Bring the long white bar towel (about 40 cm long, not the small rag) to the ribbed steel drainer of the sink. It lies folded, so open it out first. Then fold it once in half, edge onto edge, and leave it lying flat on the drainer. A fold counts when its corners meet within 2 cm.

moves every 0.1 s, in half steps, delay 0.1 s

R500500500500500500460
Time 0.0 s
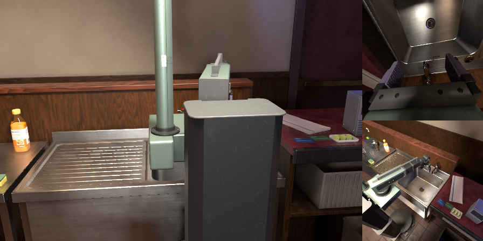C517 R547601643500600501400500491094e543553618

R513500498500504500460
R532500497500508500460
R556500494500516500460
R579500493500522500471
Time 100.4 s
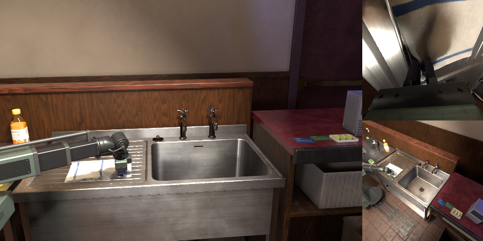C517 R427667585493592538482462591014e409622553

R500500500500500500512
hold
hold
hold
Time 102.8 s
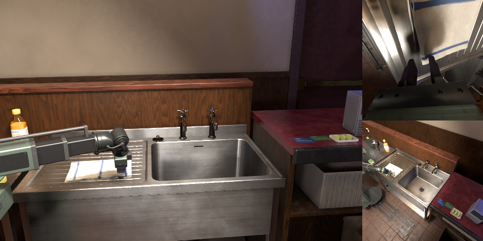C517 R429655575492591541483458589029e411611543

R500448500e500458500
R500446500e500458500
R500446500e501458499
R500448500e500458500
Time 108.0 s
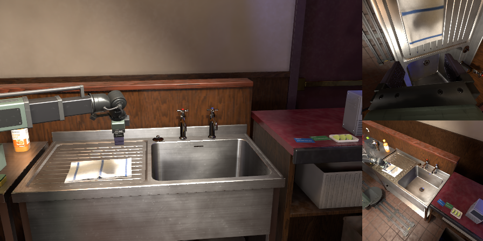C517 R429619575492591540483459590090e411574544

hold
hold
hold
hold
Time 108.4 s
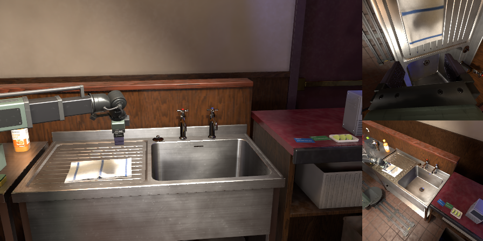C517 R429619575492591540483459590090e411574544

done
